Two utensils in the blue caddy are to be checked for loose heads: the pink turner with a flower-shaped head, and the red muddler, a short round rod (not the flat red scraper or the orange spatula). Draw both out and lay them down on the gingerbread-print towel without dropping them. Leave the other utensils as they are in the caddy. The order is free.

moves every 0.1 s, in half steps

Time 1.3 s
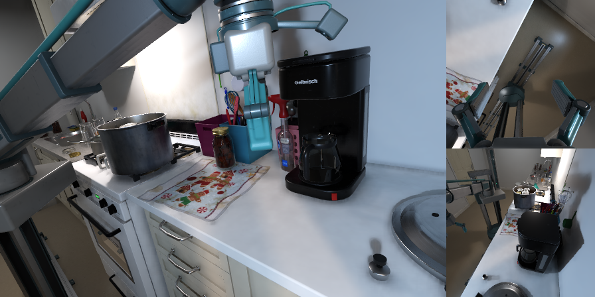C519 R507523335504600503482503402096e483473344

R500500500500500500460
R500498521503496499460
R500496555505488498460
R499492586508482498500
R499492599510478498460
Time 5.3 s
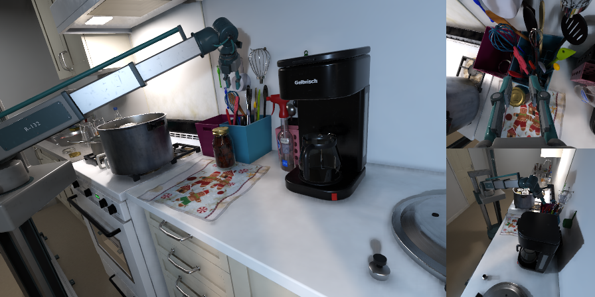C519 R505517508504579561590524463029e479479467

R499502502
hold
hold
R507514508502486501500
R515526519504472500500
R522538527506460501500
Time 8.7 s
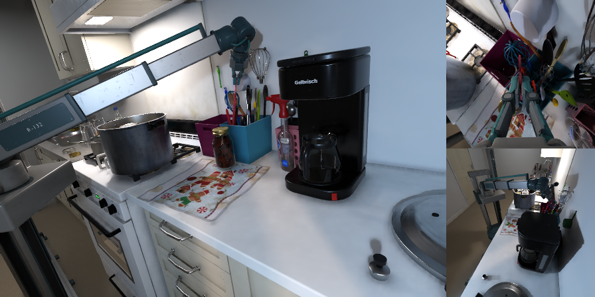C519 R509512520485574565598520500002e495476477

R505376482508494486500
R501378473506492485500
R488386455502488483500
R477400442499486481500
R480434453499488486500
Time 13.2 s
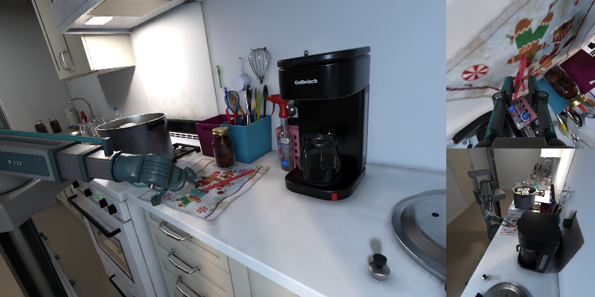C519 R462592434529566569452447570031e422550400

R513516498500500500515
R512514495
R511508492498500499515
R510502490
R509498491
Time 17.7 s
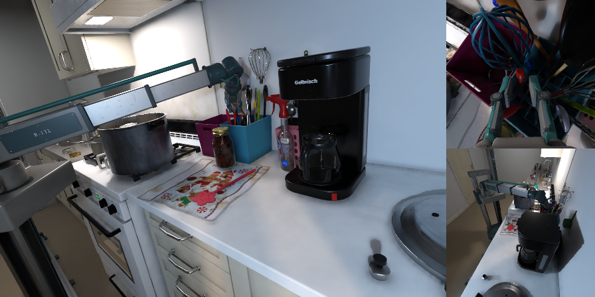C519 R504547532498578563598512487029e481505488

R500536530
R498528524
R500518513
R499510506
hold
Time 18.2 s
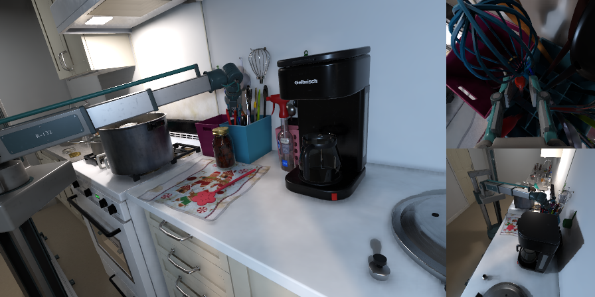C519 R504552536498578563598512487029e481510492

R500500500500500500471
hold
hold
hold
hold
hold
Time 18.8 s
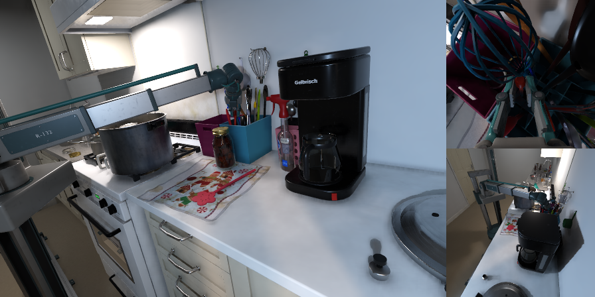C519 R504552536498578563598512487016e481510492

hold
hold
R500484491506500501500
R501466480511500501500
R502446471517500502500
R502434467517498502500
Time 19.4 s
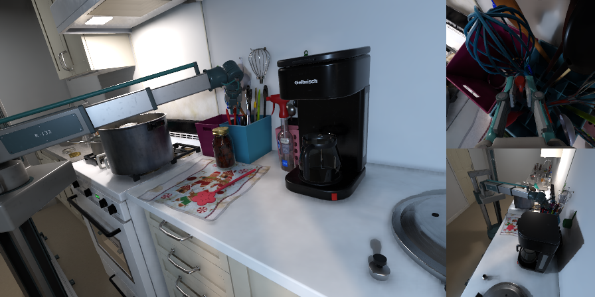C519 R504547533498575567598514488015e481507488

R503424470517498502500
R504412471515498501500
R501400478510498498500
R500390487503496495500
R496380500495492488500
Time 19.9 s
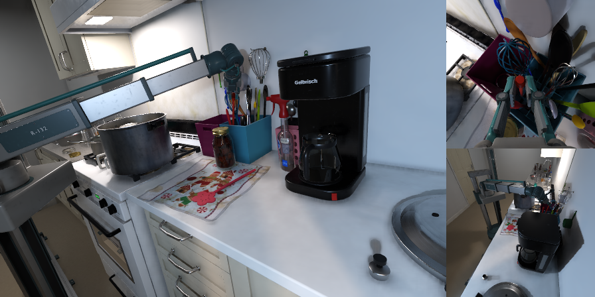C519 R504528528497568573599514490016e482494479

R490378506489488483500
R473382504484482471500
R462392495482478465500
R465426493486482472500
R480462496
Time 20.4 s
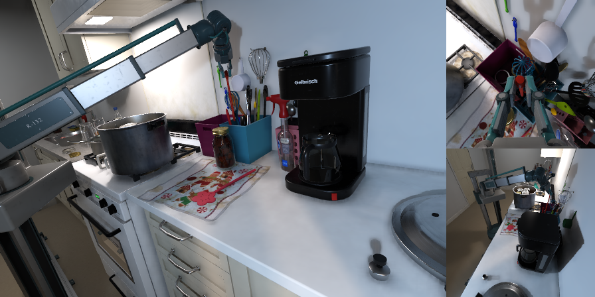C519 R499504528503576565600495502015e475469483

R496490500498496495500
hold
R500500500
hold
R484492487497490489500
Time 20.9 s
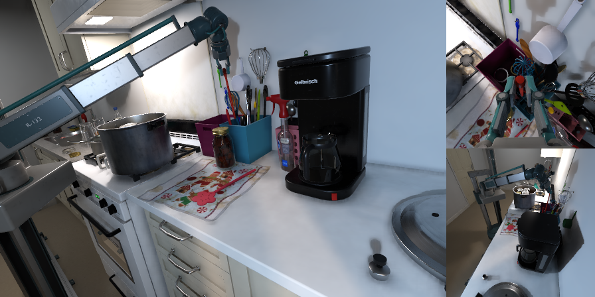C519 R498503528503576565600492504015e474468483

R454478466492474473500
R427474445489460458500
R412482432487450448500
R413500429487446448500
R421514431487444448500
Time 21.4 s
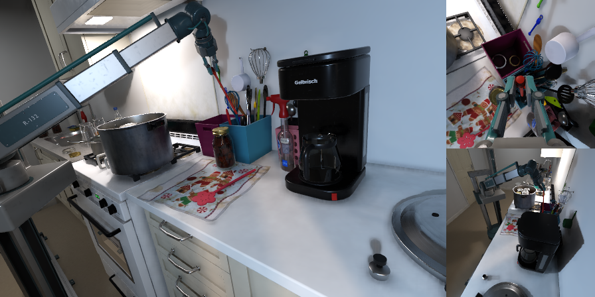C519 R485499517509579561588466532015e458464476

R429526433489442449500
R436538434490442447500
R442550435490442447500
R445558437492444448500
R445564434492444448500
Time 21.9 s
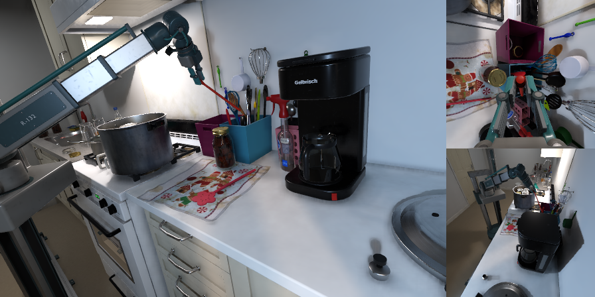C519 R471508503515579559548442566015e440472463

R442570430490444447500
R437574428488444446500
R431576429487442448500
R430576435489442449500
R432576445489440449500
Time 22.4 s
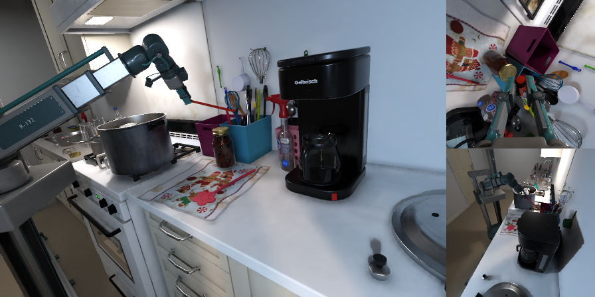C519 R457523488520577561493439579015e423488449

R435576456490440451500
R439578465490440451500
R447582472490440451500
R455592478490438451500
R467604480489440453500
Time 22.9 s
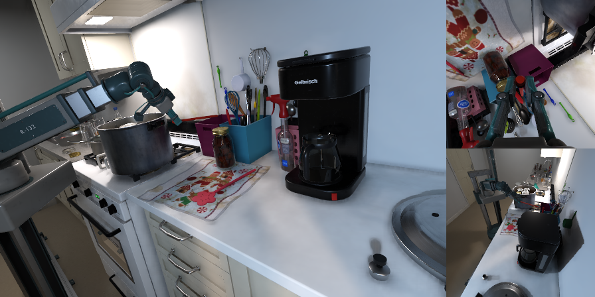C519 R444541480519574564439457567015e409505441

R475614482488444455500
R485622481486450458500
R491624479486458463500
R499626477486466467500
R501624473486472472500
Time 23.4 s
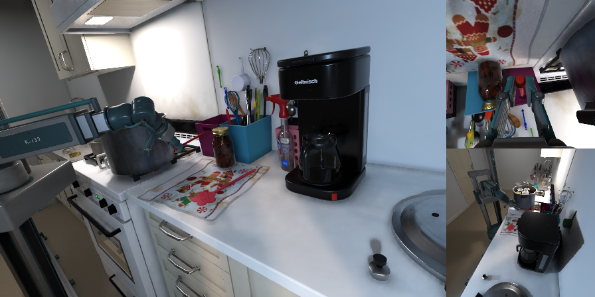C519 R441567476518574564411485542015e406526438

R503620474485480476500
R502614479487486482500
R502604483490492488500
R503590490
R503574495
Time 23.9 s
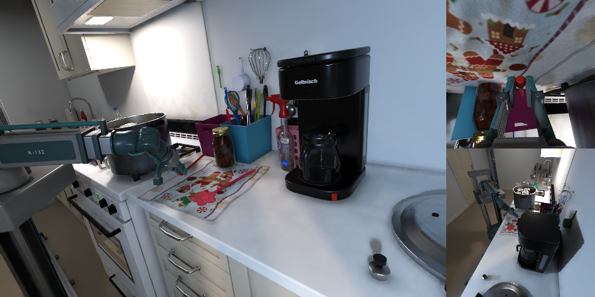C519 R442591472521577561406500533015e405544436

R501556498
R500538500
hold
hold
hold
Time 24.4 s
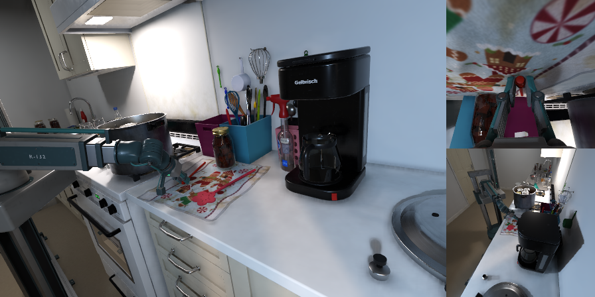C519 R442599472521577561406500533015e405550436

hold
hold
R500500500497500501522
hold
R500500500500500500500
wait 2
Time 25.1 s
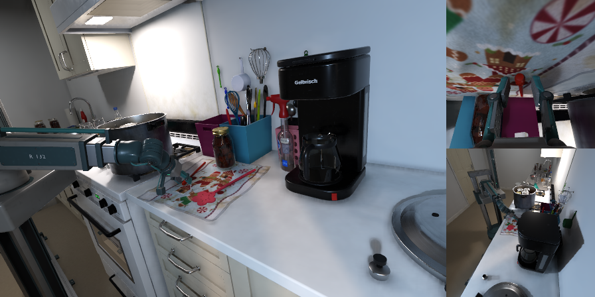C519 R442599472521577560406500533038e405550436

hold
hold
R498484495
R496456486
R493428480497500501500
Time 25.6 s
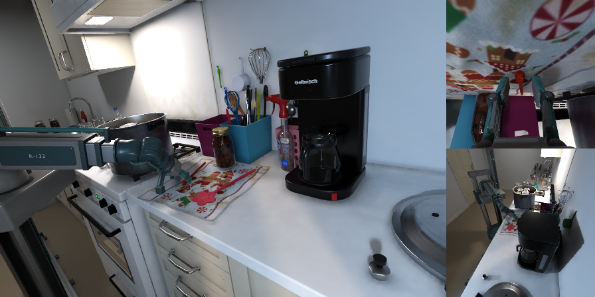C519 R442596471521577560406500533038e405548435

R491408475494500503500
R491400475491500504500
R491396475489500503500
R492396477486500504500
R492396477486500504500
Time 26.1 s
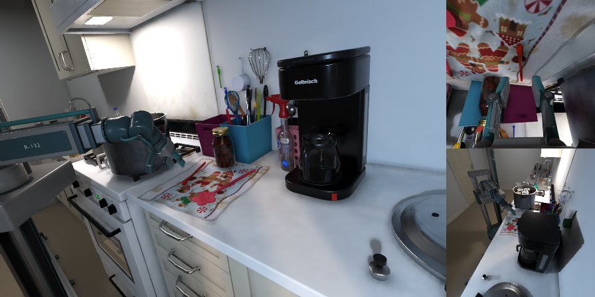C519 R440575466519581555406500533038e404529433

R493418483491500504500
R497452489
hold
hold
R500500500500500500500
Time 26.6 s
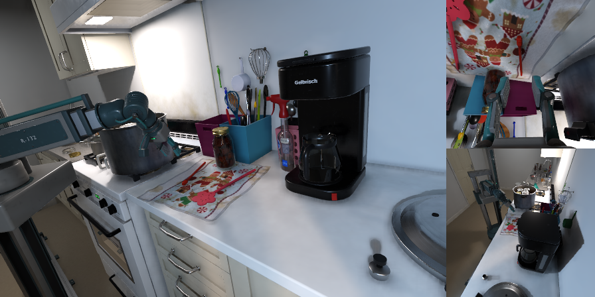C519 R439565463518584552406500533038e404520433

hold
hold
hold
hold
hold
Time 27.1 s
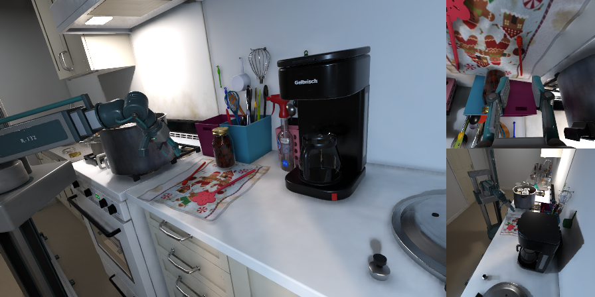C519 R439565463518584552406500533038e404520433

hold
hold
hold
hold
hold
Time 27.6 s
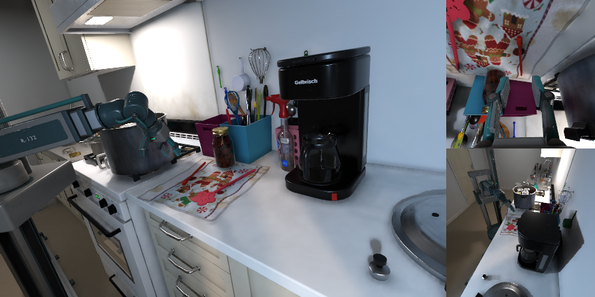C519 R439565463518584552406500533038e404520433

done
